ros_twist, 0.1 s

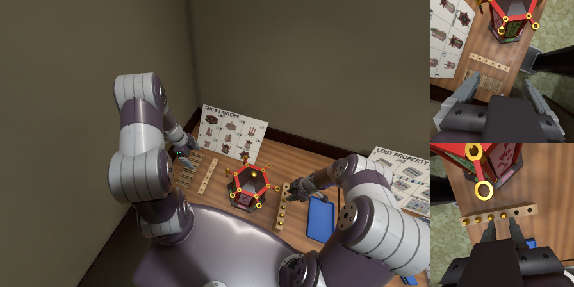R 421 -200 966, -1 18 -98, 100 1 -1, 32. L 348 279 1131, 8 -35 -93, -98 -21 0, 94. Base. Camera 10 29 1814, 53 23 -81, 39 -92 0

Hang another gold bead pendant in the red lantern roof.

right_twist: {linear: {x: 0.004, y: 0.002, z: -0.074}, angular: {x: 0.00, y: 0.00, z: 0.00}}
right_gripper: {position: 0.032}
left_twist: {linear: {x: 0.000, y: 0.000, z: 0.000}, angular: {x: 0.00, y: 0.00, z: 0.00}}
left_gripper: {position: 0.094}
cmd_vel: {linear: {x: 0.000, y: 0.000}, angular: {z: 0.00}}
